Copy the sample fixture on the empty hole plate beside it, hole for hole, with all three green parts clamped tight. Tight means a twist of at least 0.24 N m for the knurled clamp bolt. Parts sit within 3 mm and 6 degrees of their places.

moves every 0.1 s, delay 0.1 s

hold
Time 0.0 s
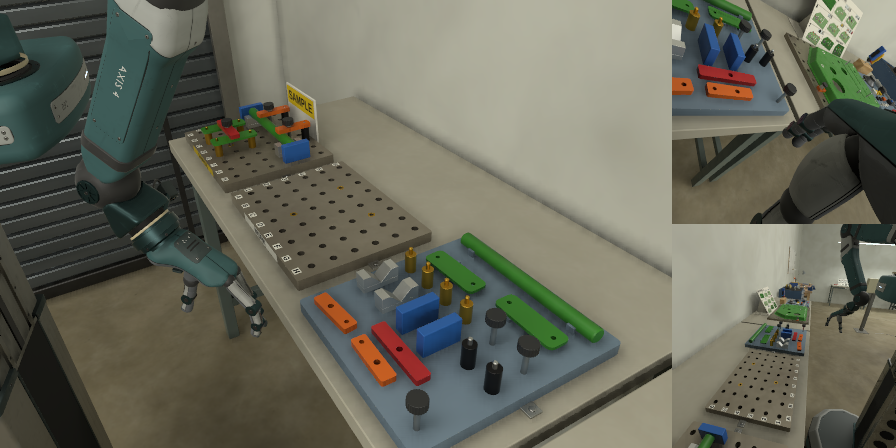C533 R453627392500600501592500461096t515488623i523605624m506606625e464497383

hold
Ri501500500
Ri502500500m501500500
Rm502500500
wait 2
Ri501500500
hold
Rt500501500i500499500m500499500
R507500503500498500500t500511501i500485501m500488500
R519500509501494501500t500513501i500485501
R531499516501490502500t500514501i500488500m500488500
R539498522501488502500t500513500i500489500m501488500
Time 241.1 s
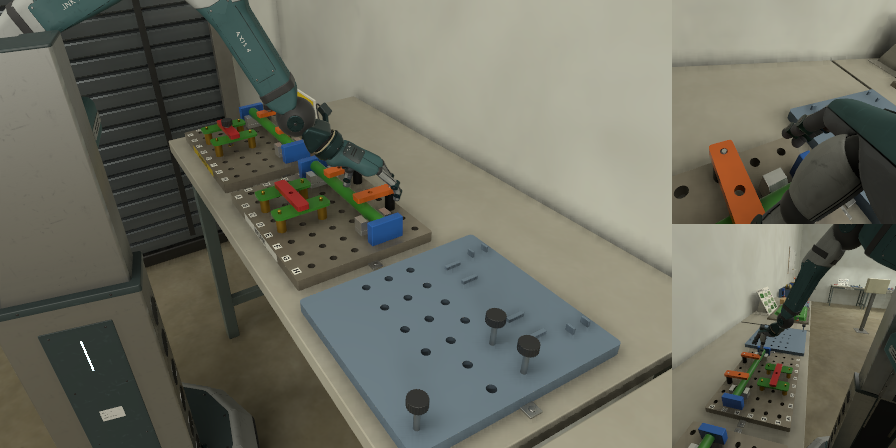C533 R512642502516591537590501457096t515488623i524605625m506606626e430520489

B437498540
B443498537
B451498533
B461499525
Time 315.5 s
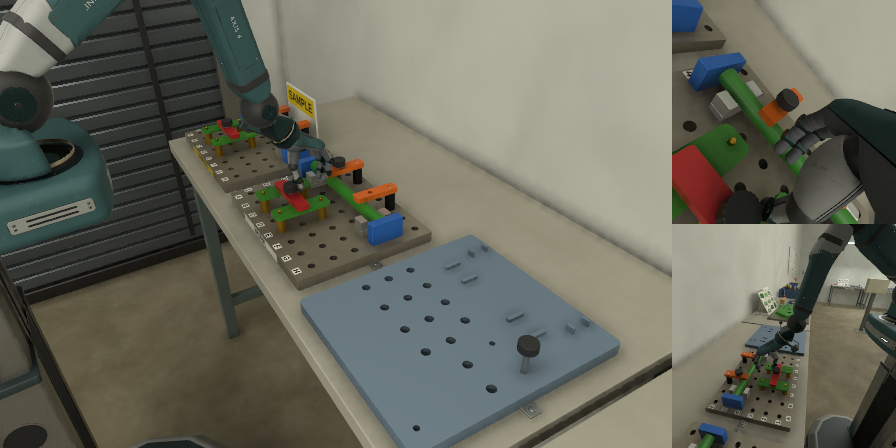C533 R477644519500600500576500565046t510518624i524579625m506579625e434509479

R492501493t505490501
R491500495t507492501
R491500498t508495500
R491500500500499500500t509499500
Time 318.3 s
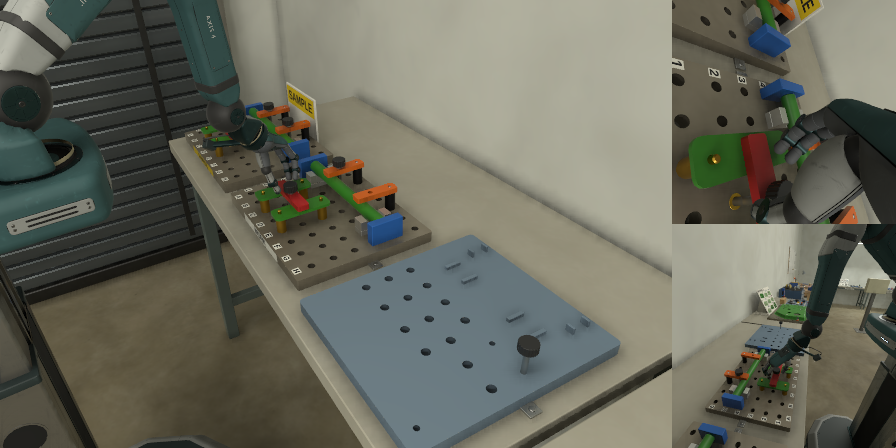C533 R463644519524596490542499591050t515515624i524579625m506579625e428507483

R505500492497493493500
R504500494497493492500
R504500495497492492500
R504500496497492492500
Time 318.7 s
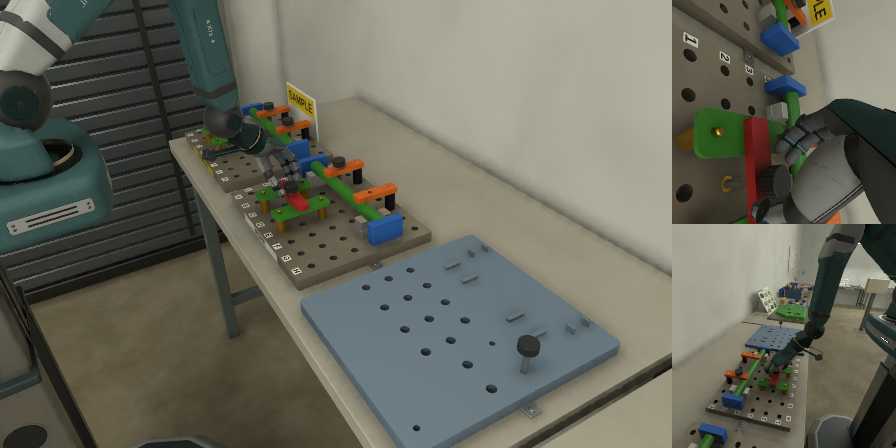C533 R465644516536593489531499595050t515515624i524579625m506579625e429507482

R503500498
hold
R501500500500500500500
hold
Rt500506500i500495500m501495500
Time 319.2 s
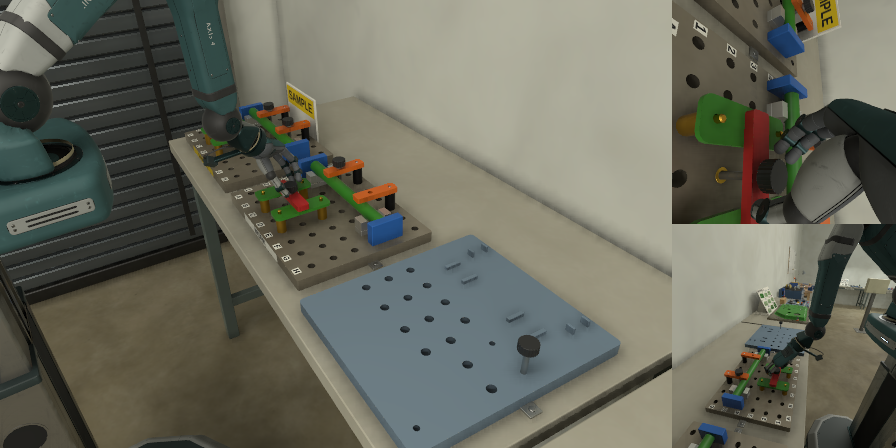C533 R466644515542590489526500597050t515515624i524579625m506579625e430508482

hold
Ri500495500m500495500
Rt500504500i500495500m500495500
Ri500495500m500495500
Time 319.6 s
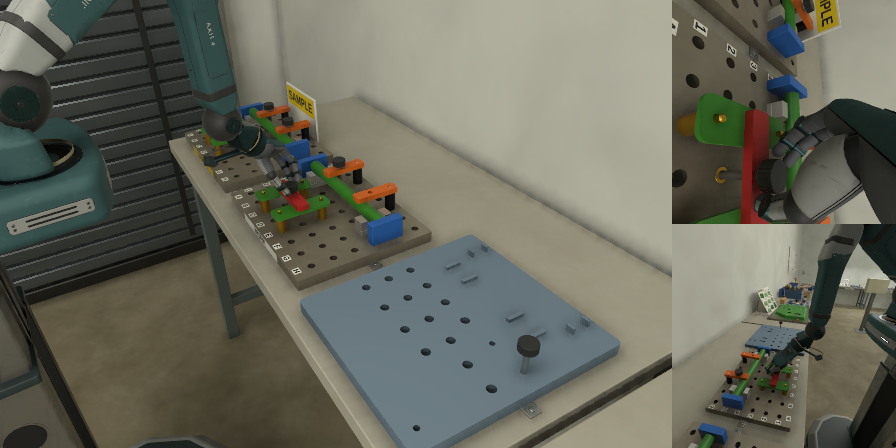C533 R466644515542590489526500596039t515520624i523574625m506574625e430508482

Rt500503500i500495500m500495500
Rt500503500i500495500m500495500
Rt500503500i500495500m500495500
Rt500503500i500498500m500495500
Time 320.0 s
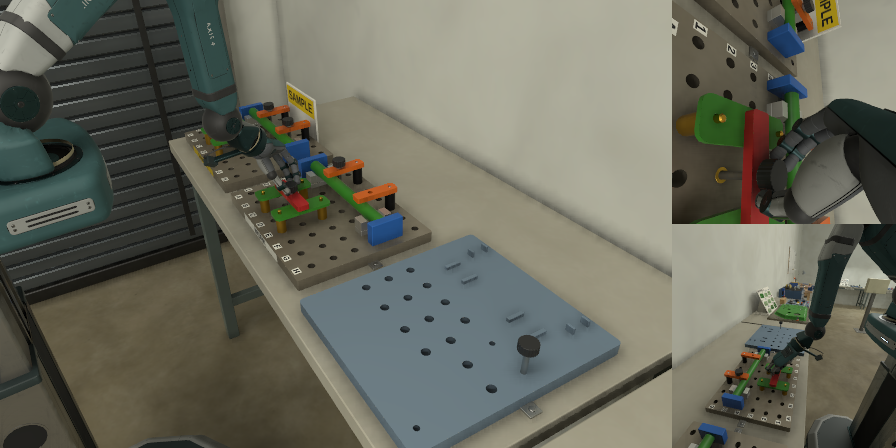C533 R466644516542590489526500596029t515523624i524568625m507567625e430508482

Rt500499500i500501500m500497500
Rt501513497i499493498m500494497
Rt502526492i498486496m499488494
Rt502526492i498486496m499488494
R501500500502505504500t503526492i498486496m499487495
R502499500503510508500
R502499499504513510500
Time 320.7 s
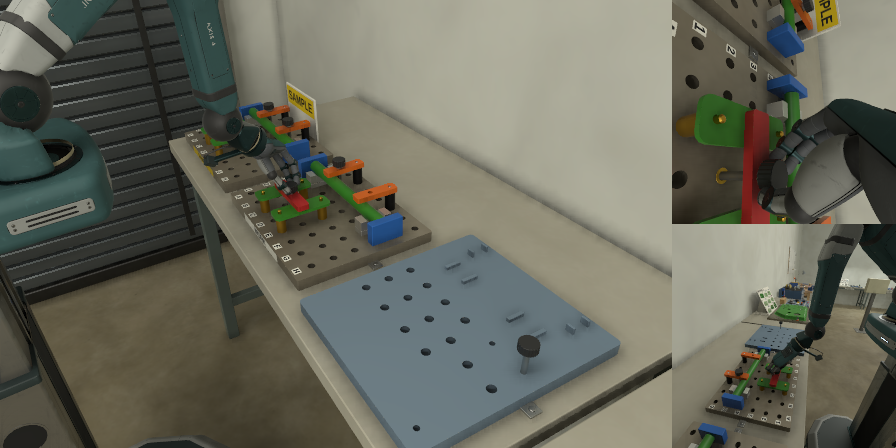C533 R466644516540591489529500596024t514526624i523566625m506565625e430508482

R503499499505514511500t505529489i498485495m500486494
R503499499505515511500t506533487i498483494m499484493
R502499499505515510500t507536485i498481493m499482492
R502499499506515509500
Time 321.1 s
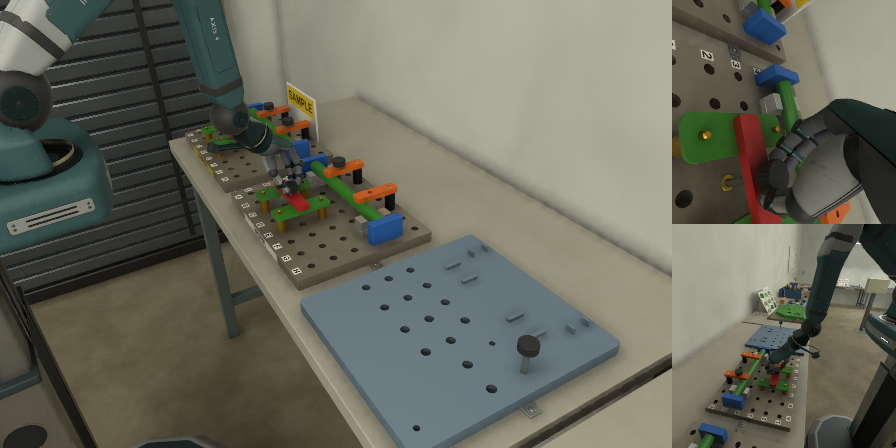C533 R466644515520597489549500587023t513527624i524565625m506564625e430507480

R502499498506515509500
R502500498507516509500
R502500498508516508500
R502500498508516508500
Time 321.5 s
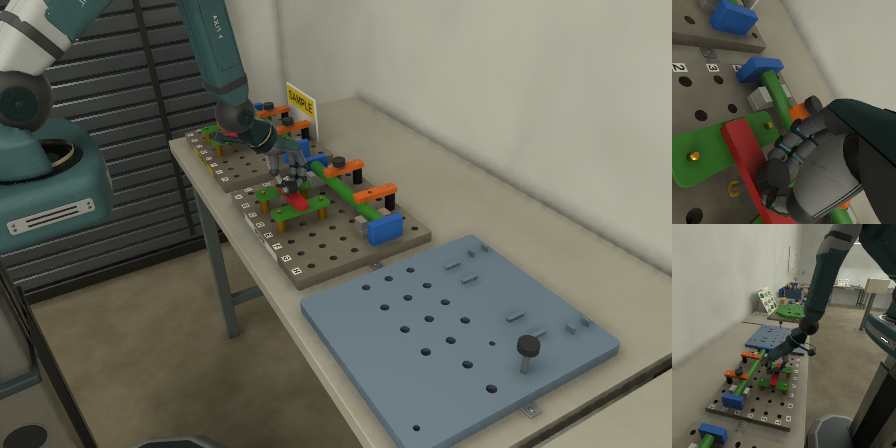C533 R467644515508600494565500576022t511527624i525565625m506564625e431506479

R502500498508516508500t511535485
R501500498508516507500
R501500498509515506500
R501500498510515506500t513535485i496481493
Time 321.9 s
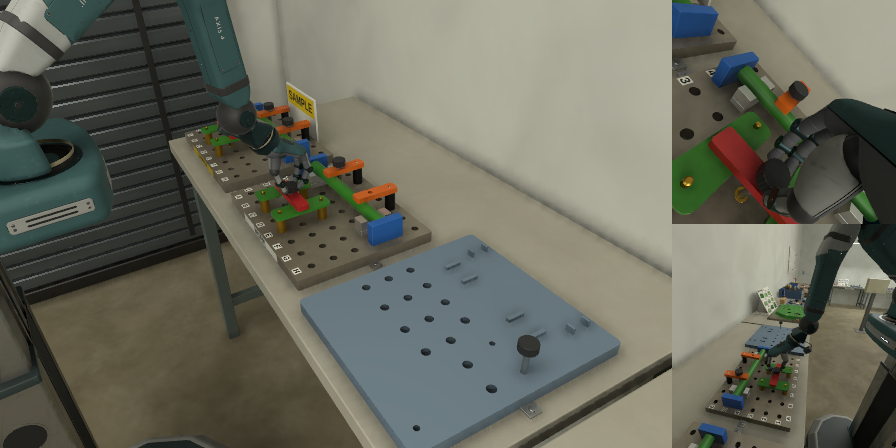C533 R467644515497600505580500560022t510528623i525564625m506564625e432507478

R500501498510516506500
R500501497511516505500
R500501497511515505500t515535485
R500501498512515504500
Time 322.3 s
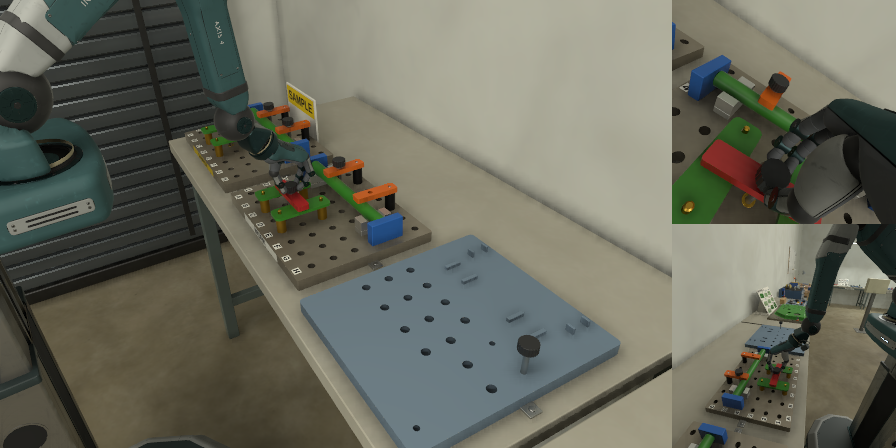C533 R467644515492598521591499541021t509528623i526565625m506564625e433508478

R500502498512514504500t517534485i495480492
R500502498511512503500
R499502499509510503500
R500502500506506502500
